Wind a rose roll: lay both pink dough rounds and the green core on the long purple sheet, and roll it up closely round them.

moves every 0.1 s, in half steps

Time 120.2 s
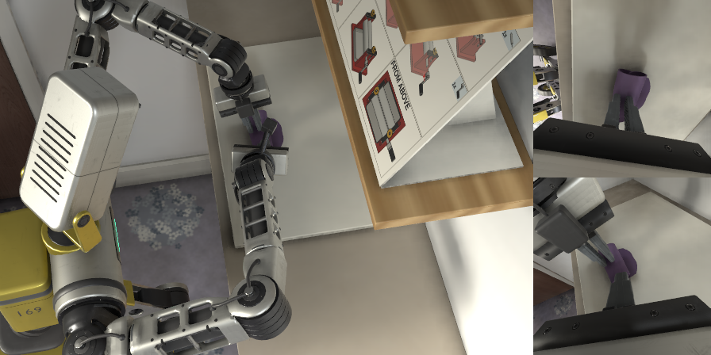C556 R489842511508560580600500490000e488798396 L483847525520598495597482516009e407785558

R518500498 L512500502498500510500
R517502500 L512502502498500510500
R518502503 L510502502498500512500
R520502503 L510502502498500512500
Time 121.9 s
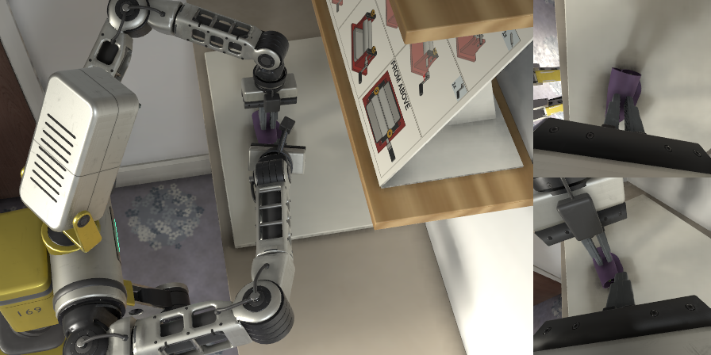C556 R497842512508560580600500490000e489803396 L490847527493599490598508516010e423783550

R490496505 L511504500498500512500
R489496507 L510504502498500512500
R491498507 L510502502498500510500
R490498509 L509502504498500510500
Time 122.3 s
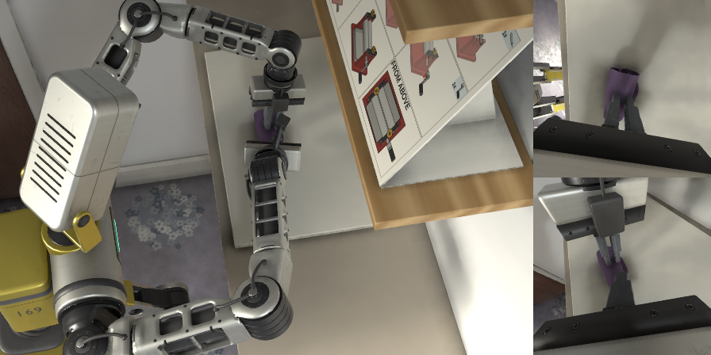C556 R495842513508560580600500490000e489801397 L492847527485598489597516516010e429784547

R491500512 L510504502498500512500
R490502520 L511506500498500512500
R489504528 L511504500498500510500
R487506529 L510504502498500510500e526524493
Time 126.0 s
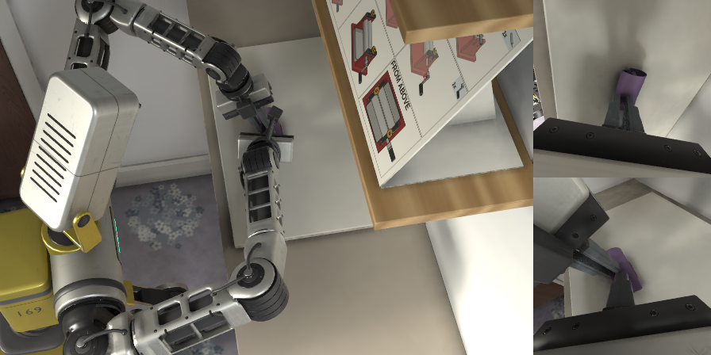C556 R491846521508560580600500490000e487802406 L488847526535594497593466516010e405791561

R500500500 L504512501
R501494498
R502486494 L501504503
R501486492 L504502501499500504500
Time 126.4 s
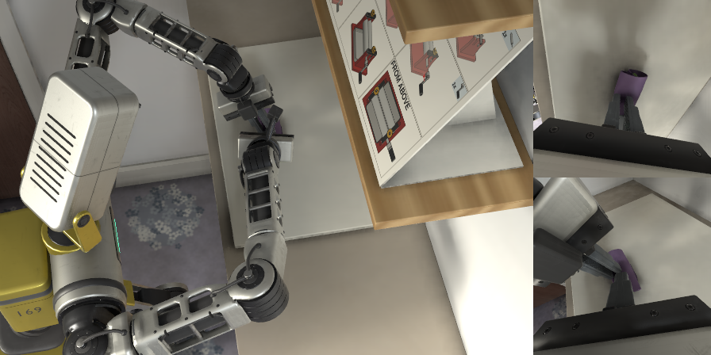C556 R491844520508560580600500490000e487802405 L488848526535594497593466516010e405791561

R502488488 L507500503498500510500
R508492484500502500500 L510500502498500512500
R512494479500504500500 L510498502498500510500
R515498476500504500500 L509500504498500510500
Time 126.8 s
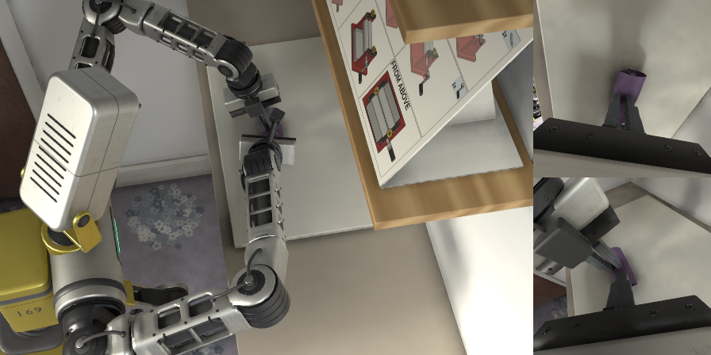C556 R493842517509560580599500489000e488800402 L490847527528596496595473516009e409789559

R521498474500504500500 L510500502498500510500
R521500478499504502500 L510500502498500510500
R519500484500506500500 L510500502498500510500
R516500491 L510500502498500512500
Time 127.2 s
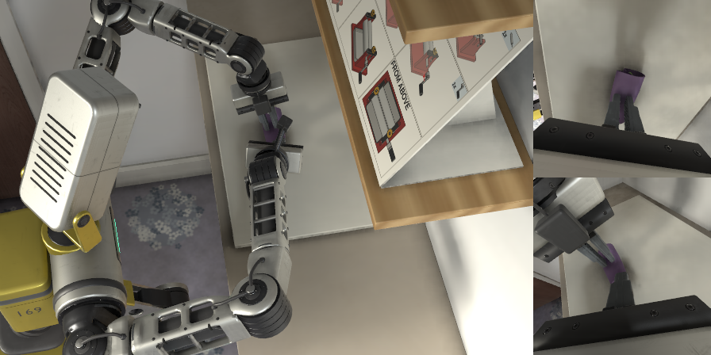C556 R497842512512560579599500485000e488800397 L492847527520598494597481516009e414788557

R514498497500504500500 L510500502498500512500
R513500499 L513502500498500510500
R513502500500502500500 L510504502498500510500
R515500501500504500500 L510502502498500510500
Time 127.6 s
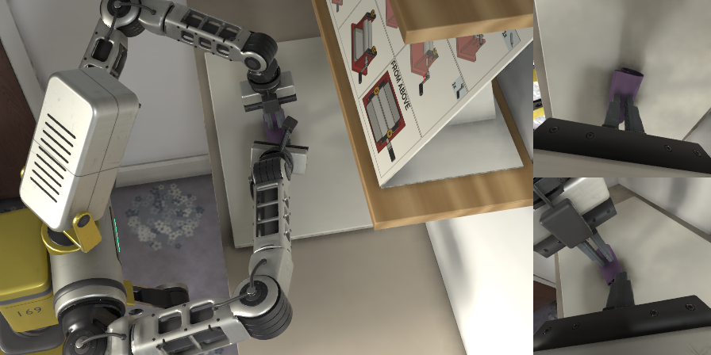C556 R500842512513560579599500483000e489800397 L494847527512599493598489517009e419787555

R515500501 L512502502498500510500
R513500500498504499500 L512502502498500510500
R513500500 L510502502500500511500
R512502502500502500500 L510502502498500512500
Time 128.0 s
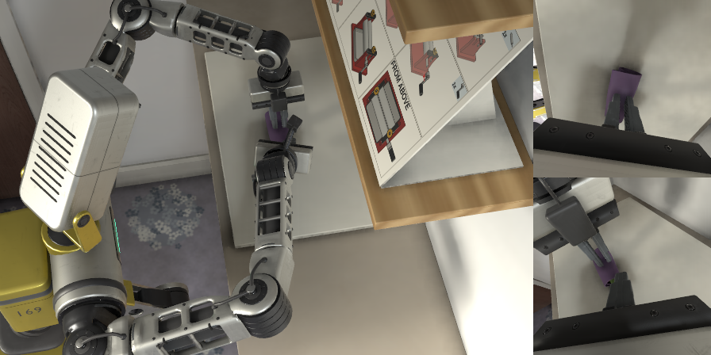C556 R503842512516560578598500481000e488800398 L496847527504600492599497517010e424787552

R512504502500504500500 L510502502498500512500
R512504502500504500500 L510502502498500510500
R511502504 L508500501499500508500
L506502500500500506500
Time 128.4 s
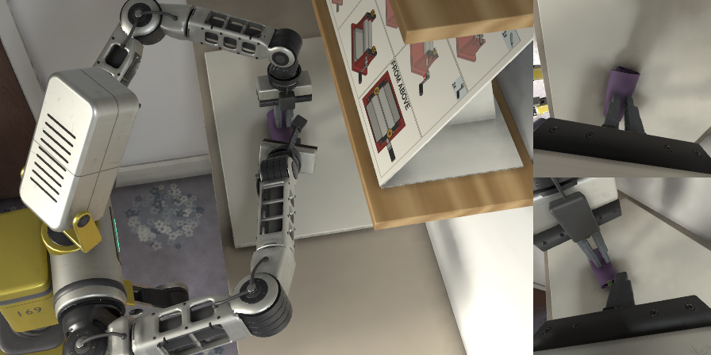C556 R505843513517560578598500479000e488801398 L498847528497599490599505517010e429787549

hold
R500500500
hold
hold
R488500498 L502502501
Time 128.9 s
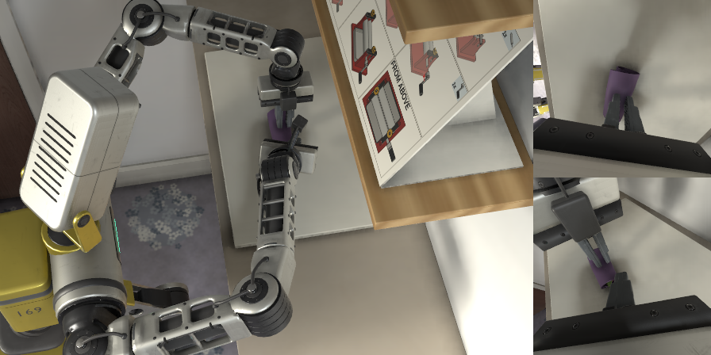C556 R505843513517560578598500479000e489801399 L498847528496599491598505517010e430787548

R474500495500496500500 L504502501499500502500
R469500493500494500500 L506500502
R471502491500494500500 L506502502499500502500
R470500493500494500500e496488492 L504502500499500502500
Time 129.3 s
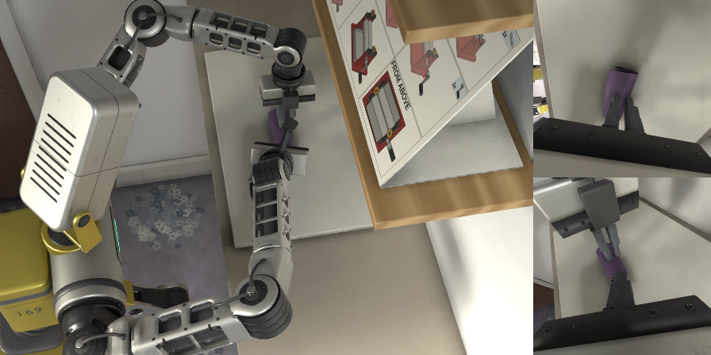C556 R499843511514560579598500482000e488800397 L499847528495599490598507517010e432787548

R472500494500494500500 L504502500499500502500
R476502495499494502500 L506502502499500502500
R480504497499494502500 L506502502499500502500
R484504498500494500500
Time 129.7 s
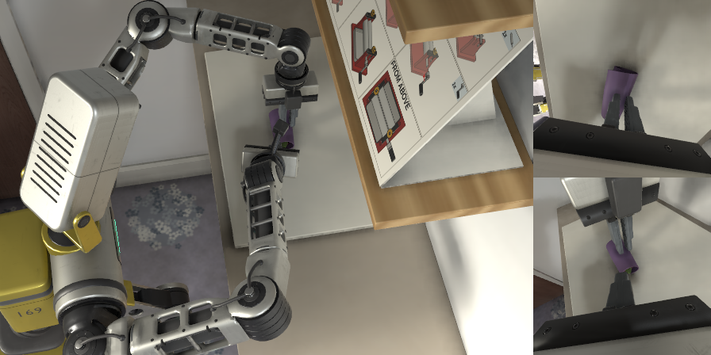C556 R494843510511560579599500486000e488799396 L500847528493599490598508517010e433788547

R485504499
R484504503500496500500
R485506507
R486508514
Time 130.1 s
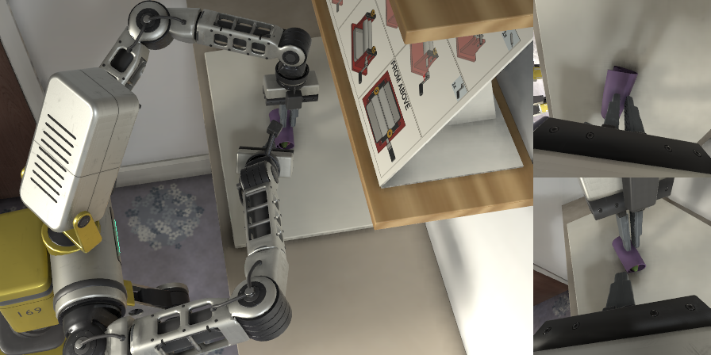C556 R491844511509560579599500489000e488799396 L501847528493599490598508517010e433788546

R487510519500498500500
R488510521
R490508522
R492508521
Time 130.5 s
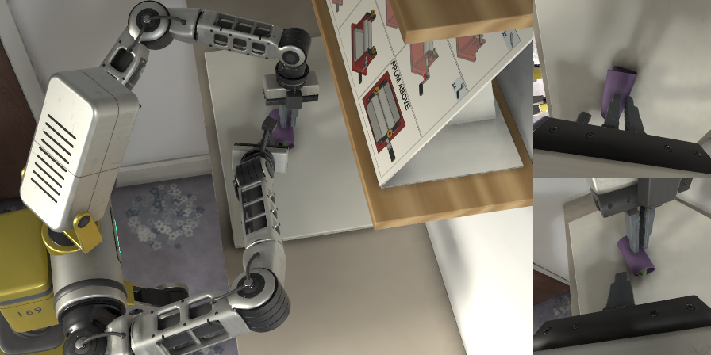C556 R488846515508560579600500490000e488800401 L501847528493599490598508517010e433788546

R494506521
R496506522
R499504521
R500502513
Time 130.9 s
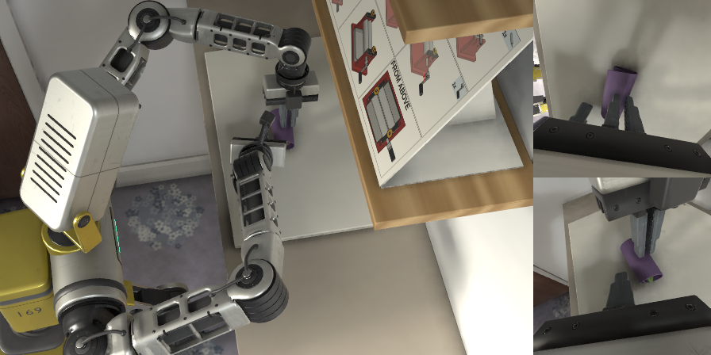C556 R487847519508560579600500490000e487801405 L501847528493599490598508517010e433788546

hold
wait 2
L502500501
hold
hold
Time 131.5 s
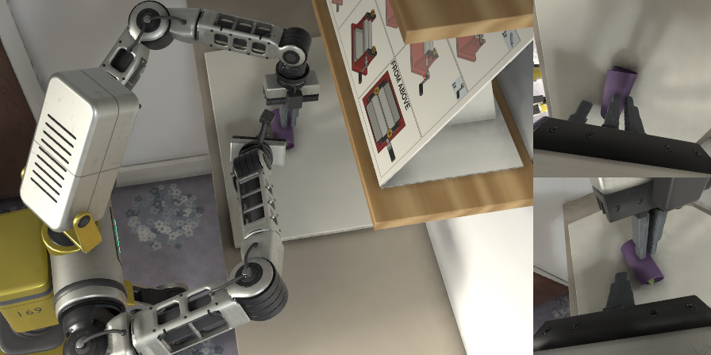C556 R487847520508560579600500490000e487801406 L501847528493599490598508517010e433788546

L500500500
hold
L502498501
L502496501
L500496500
hold
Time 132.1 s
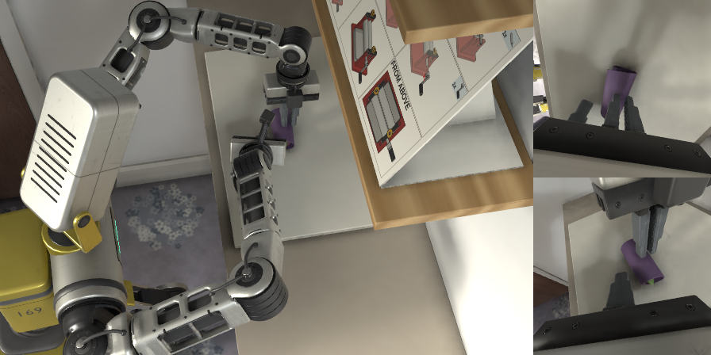C556 R487847520508560579599500490000e487801405 L501846528493599490598508517010e434788546

L500496500
L500496500
L500494500
L500494500
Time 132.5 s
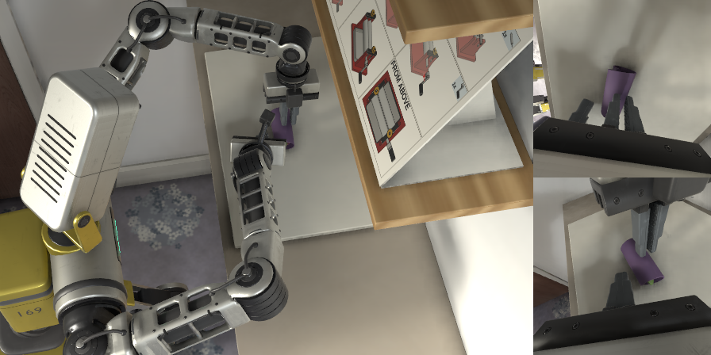C556 R487847520508560579599500490000e487801405 L501846528493599490598508517010e433788546

L500494500500500500507
L497494501501500498500
L497490501502500494507
L497486501503500493500
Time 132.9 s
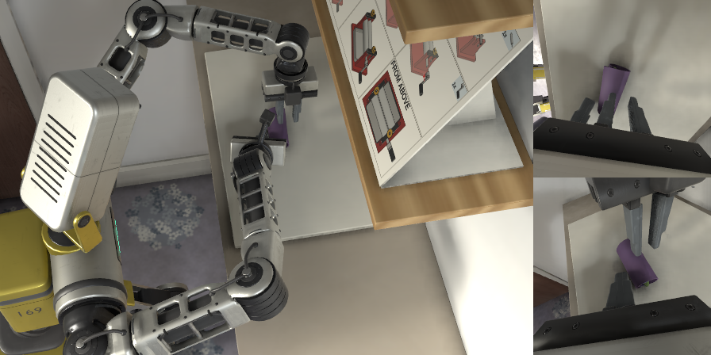C556 R487847520508560579600500490000e487801405 L500844528496599491598506517023e432787546

L496486500501500492507
L496484500501500492500
L494484500500500494500
L496490499501500496500
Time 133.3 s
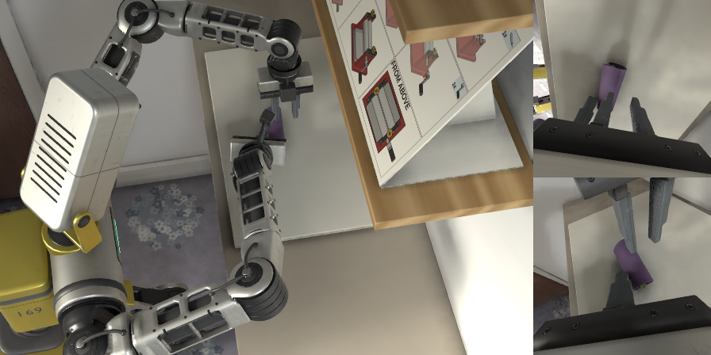C556 R487847520508560579600500490000e487801405 L499840528501600491599500517030e428785548

hold
hold
hold
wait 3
L489502496500500494496
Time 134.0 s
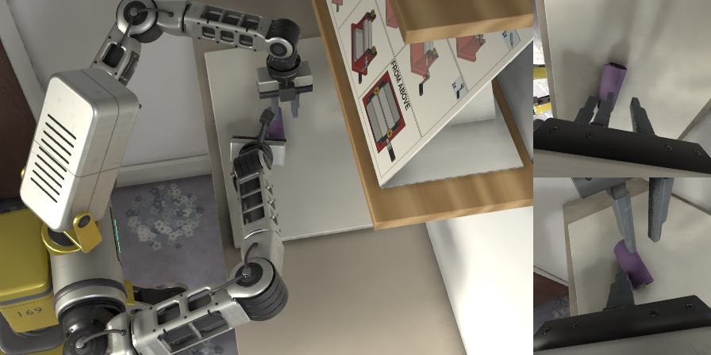C556 R487847520508560579599500490000e487801405 L499841528502600492599500517029e428785548

L479502494501500485491
L476502495502500484500
L478504496504500484496
L482506497504500484500
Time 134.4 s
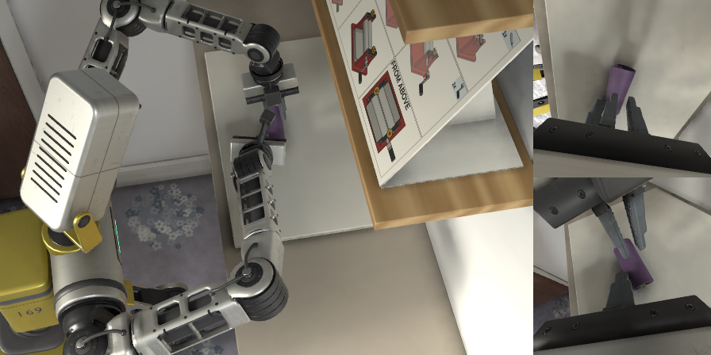C556 R487847520508560579600500490000e487801405 L494841527514599494598488517017e419785553

L482504497502500484495
L484506496502500484500
L488508498502500484500
L490508498503500486500
